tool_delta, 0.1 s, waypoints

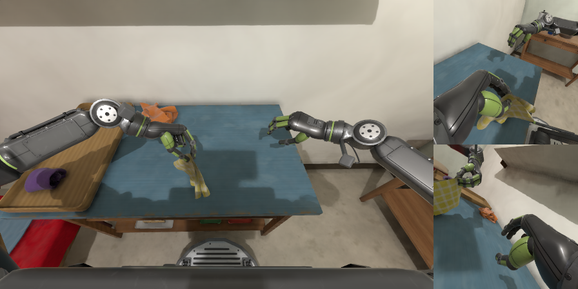R 203 408 360, -49 82 29, -71 -57 41, 40, tips 15 19 124, 24 74 125, 6 74 125, -10 40 66, -21 39 60. L -83 389 261, 46 73 -51, -71 -4 -70, 1, tips 15 -42 122, 23 -57 125, 7 -58 125, -10 -43 56, -22 -42 51. Base. Head 0 51. Camera 1330, 0 78 62, 100 0 0

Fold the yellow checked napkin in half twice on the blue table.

R500500500500500500501t500500500i500501500m500500500r500500500l500500500 L475450528491500490499t502487495i498508497m499507496r500500500l500500500 B500500500 E500499
